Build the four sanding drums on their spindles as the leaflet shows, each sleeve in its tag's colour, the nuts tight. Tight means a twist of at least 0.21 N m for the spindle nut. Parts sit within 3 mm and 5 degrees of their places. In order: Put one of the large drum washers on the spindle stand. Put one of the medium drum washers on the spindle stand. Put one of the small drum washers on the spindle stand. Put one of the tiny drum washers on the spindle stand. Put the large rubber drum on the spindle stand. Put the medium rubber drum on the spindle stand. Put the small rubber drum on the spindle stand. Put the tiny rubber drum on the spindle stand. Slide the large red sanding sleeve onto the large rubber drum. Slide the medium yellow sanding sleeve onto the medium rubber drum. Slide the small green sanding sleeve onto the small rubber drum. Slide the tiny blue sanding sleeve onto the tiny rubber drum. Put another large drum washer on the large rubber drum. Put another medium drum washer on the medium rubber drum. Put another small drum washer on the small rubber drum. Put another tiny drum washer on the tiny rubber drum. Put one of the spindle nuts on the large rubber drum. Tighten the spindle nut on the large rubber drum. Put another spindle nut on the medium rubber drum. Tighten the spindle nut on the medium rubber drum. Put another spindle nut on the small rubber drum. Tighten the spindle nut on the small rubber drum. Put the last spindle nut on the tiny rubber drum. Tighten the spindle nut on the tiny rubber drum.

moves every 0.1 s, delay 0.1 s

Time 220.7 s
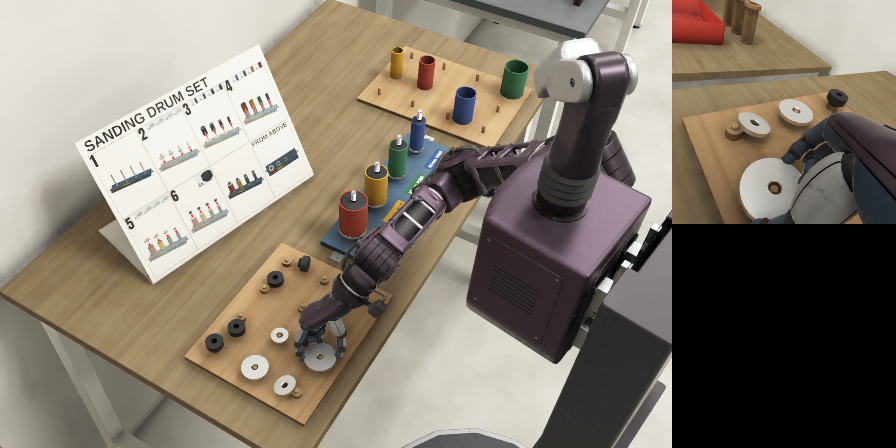C548 R493777421500593462400498494033t512508604i513571605m505536558r492533553l483533548e558738492

hold
Rm500500498r500500498l500500498
hold
Rm500501498r500501498l500501498
R500495499
R500487499
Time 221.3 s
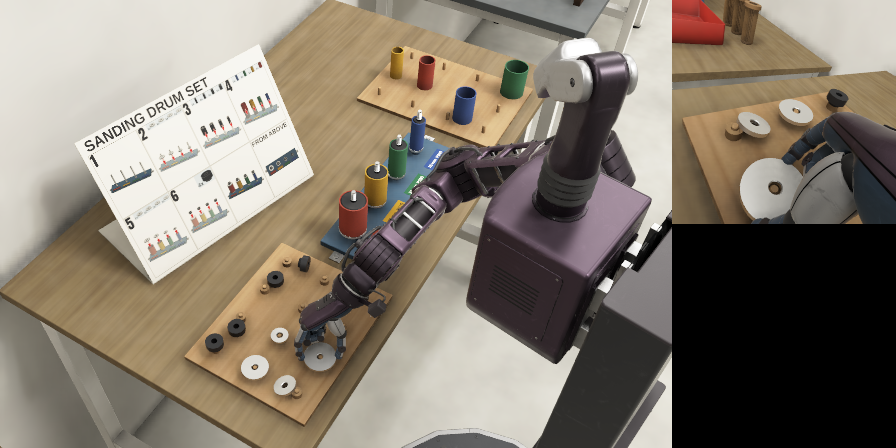C548 R493777421500593462400498494033t512508604i512571605m505537554r492534549l482533544e558738492

R500473500
R500459502r499501499l500501499
R501450506
R503446511
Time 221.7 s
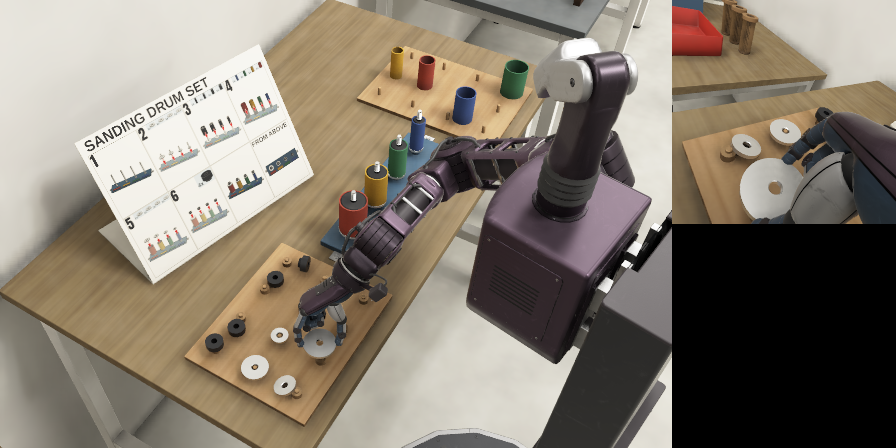C548 R493764422500593462400498494033t512508604i512571605m505537553r492535548l482534543e556734494

R505450522500498500500
R506457533500496500500r500501499l500501500
R508469543500494500500
R510482550500493500500e535471532
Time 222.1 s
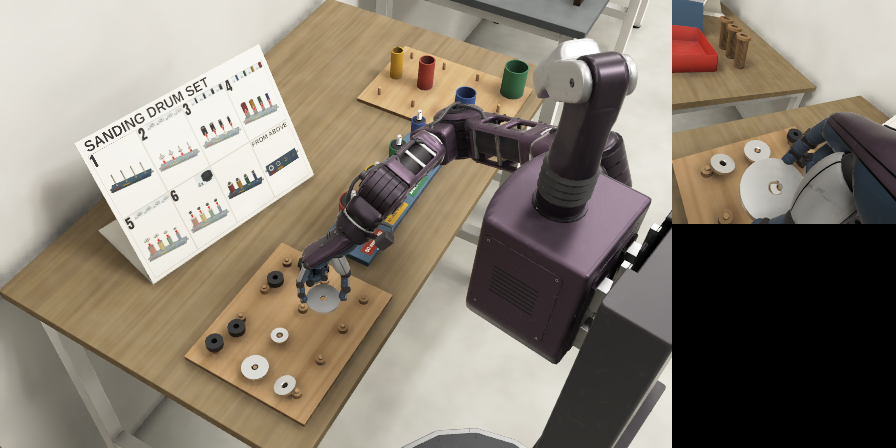C548 R495745432501593463400497491033t512508604i512571605m505537553r491535547l482535543e556722503

R510493554500493500500e542476529
R510498556500494500500
R510499556500494500500
R511499556500494500500
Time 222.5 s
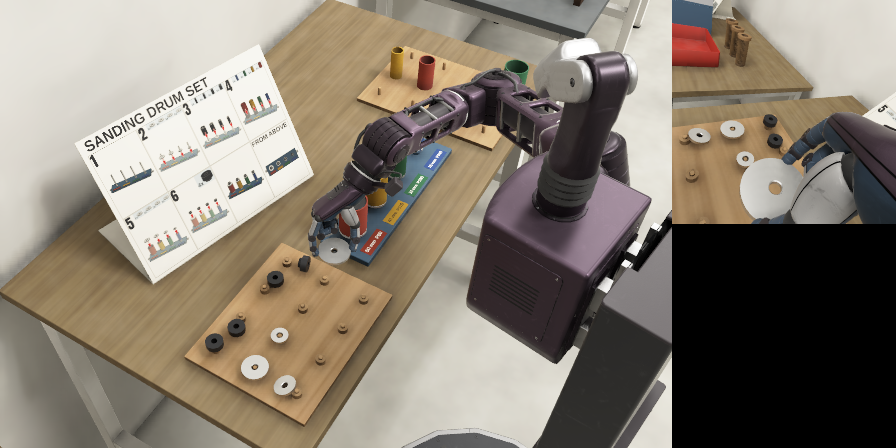C548 R500742454504593463402497482033t512508604i512571605m505537553r491536547l482535543e572713515

R511500556500494500500
R510500555500494499500
R510501554501493499500
R510503553501492500500
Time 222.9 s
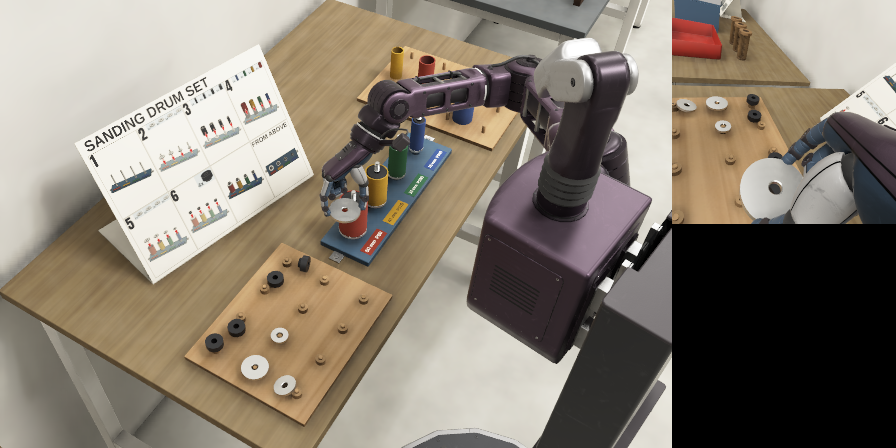C548 R504742475507593463403497475033t512508604i512571605m505537553r491536547l482535543e586708519

R508507543501494500500
R506512529
R503511514
R501506504
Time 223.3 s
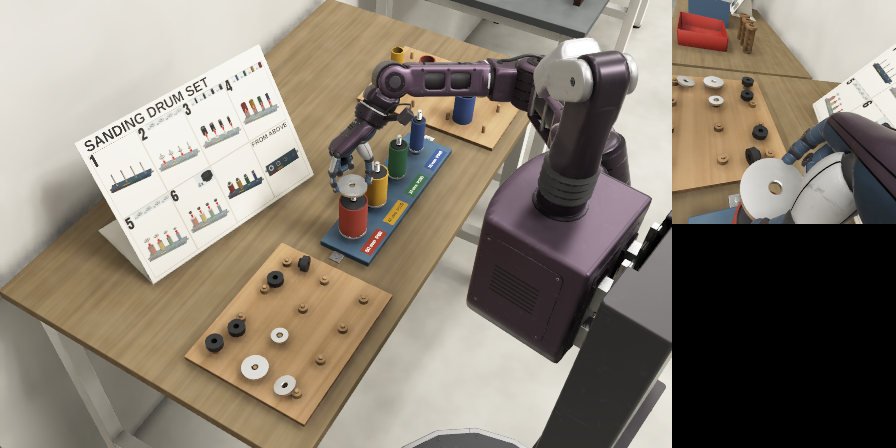C548 R507746494510593464406497467033t512508604i512571605m505537553r491536547l482535543e590709519

hold
hold
hold
R501503498
R501507498
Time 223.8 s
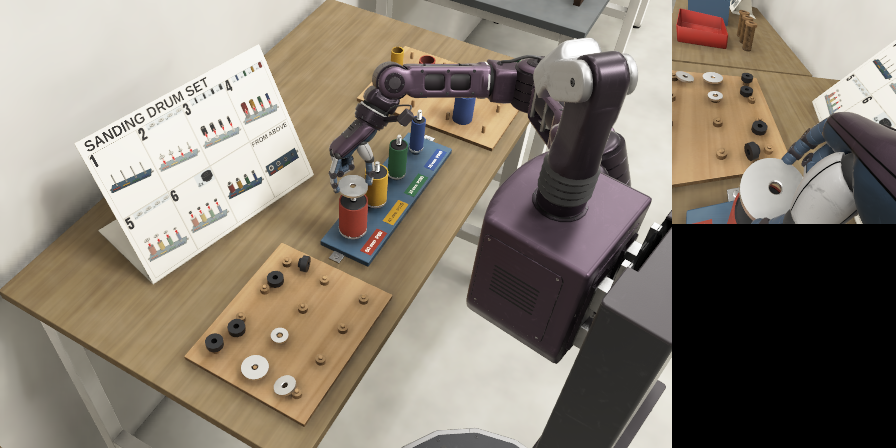C548 R508746494510593464406498467033t512508604i512571605m505537553r491536547l482535543e590709519

R501509498
R501508498t499511499i502489499
R501509499
R500511499
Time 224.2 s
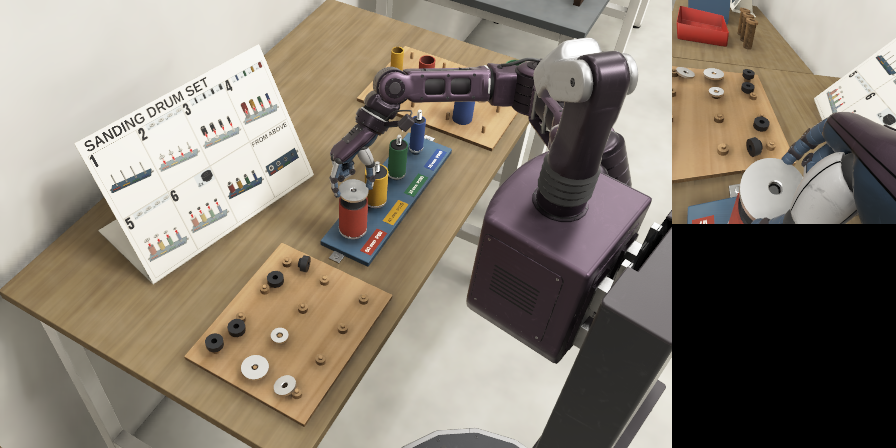C548 R508750494510593464406498467033t512508604i512571605m505537553r491536547l482535543e591711518

R500512499
R500510499
R500506499t502511500
hold
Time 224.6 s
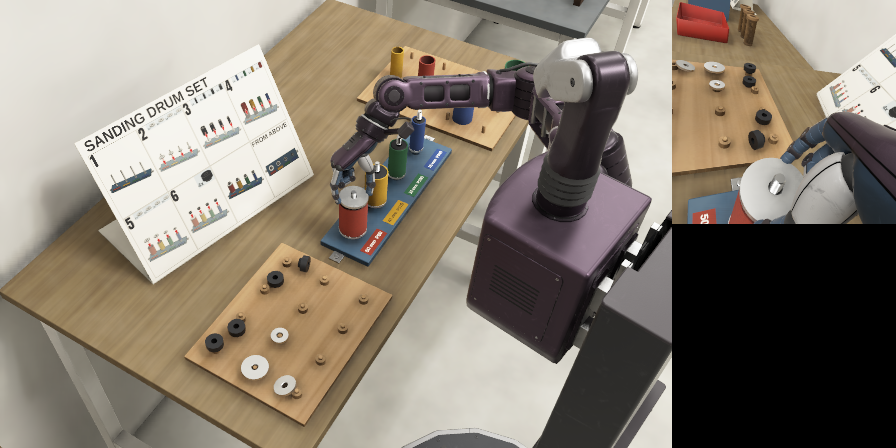C548 R508754494510593464406498467033t511508604i514571605m505537553r491536547l482535543e591713518

hold
hold
Rt501506500i500495500
Rt499500500i500499500
Rt500498500i500502500
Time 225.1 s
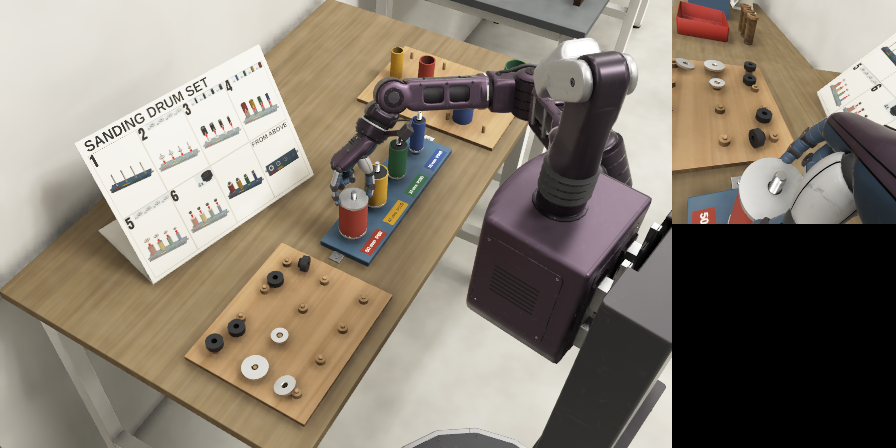C548 R508755494510593464406498467034t512508605i514571605m505537553r491536547l482535543e591713518

Rt499496500i500504500
Rt500493500i500507500m500500502r500500501l500500501
Rt501494500m500500505r500497503l501497503
Ri499503500m500499506r500498505l500499503
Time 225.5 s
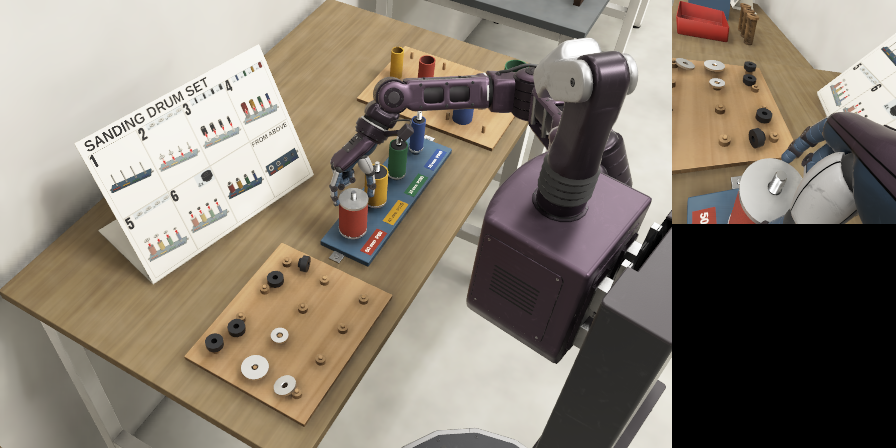C548 R508755494510593464406498467040t511504605i514575605m505537553r491536547l482535543e591713518

Rt501499500m500499506r500499503l500498505
R500492498m500500504r500500502
R500479498m500500503r500501503l500500502
R496469491500501500500l501500501e498486504
